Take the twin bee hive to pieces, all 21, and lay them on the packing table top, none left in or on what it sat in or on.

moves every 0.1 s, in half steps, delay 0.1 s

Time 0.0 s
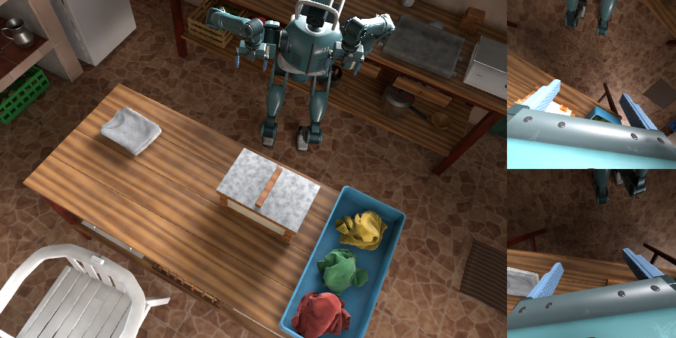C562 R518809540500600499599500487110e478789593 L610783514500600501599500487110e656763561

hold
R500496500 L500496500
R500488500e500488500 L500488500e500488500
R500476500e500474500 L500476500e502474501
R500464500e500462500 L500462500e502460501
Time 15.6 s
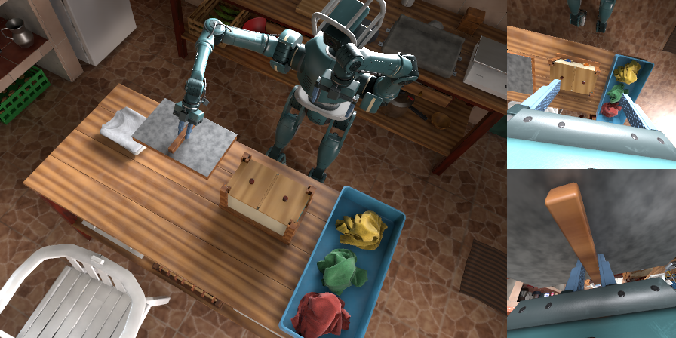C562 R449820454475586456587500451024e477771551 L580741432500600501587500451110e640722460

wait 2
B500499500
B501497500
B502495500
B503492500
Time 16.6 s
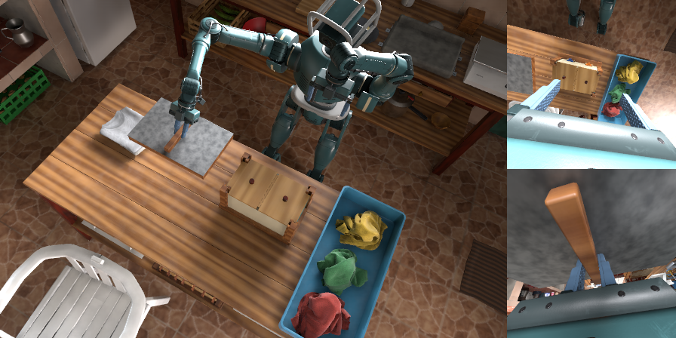C562 R445820454475586456587500451024e473770552 L575740433500600501587500451110e635722460

B509478500
B509476500
B510473500
B511471500
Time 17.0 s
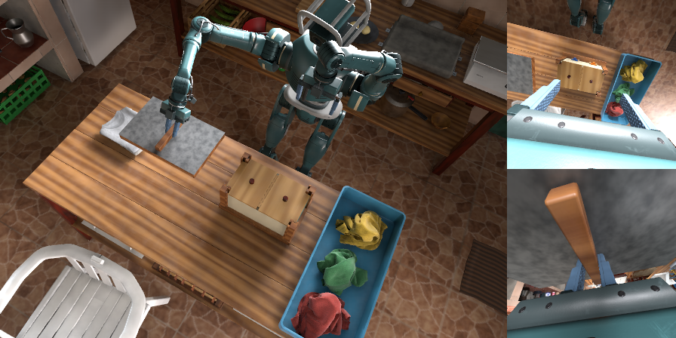C562 R435820456475586456587500451024e463770553 L566741434500600501587500451110e626722462

B512469500
B512468500
B513466500
B514464500
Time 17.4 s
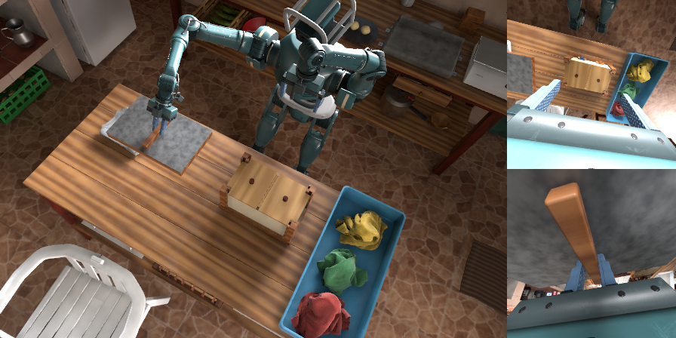C562 R421820458475586456587500451024e450770555 L552741436500600501587500451110e612722464

B515462500
B515461500
B515461500
B516460500
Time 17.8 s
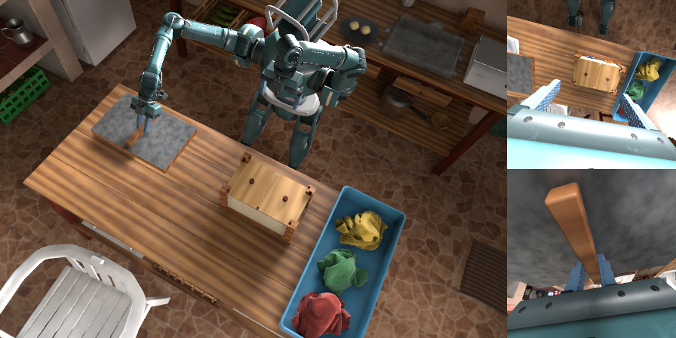C562 R405820460475586456587500451024e433770558 L535741439500600501587500451110e596722466

B516459500
B516458500
B516458500
B516459500
